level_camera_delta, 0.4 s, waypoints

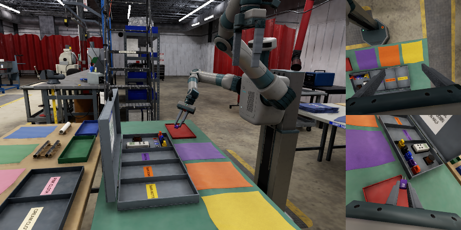R 44 451 1535, -42 77 -48, -89 -25 39, 24. L 252 11 821, 0 100 0, 19 0 -98, 128. Base. Camera 537, 0 24 97, 100 -2 0

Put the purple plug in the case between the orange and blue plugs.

R487476477535463521496 L500500500500500500500 B500500500
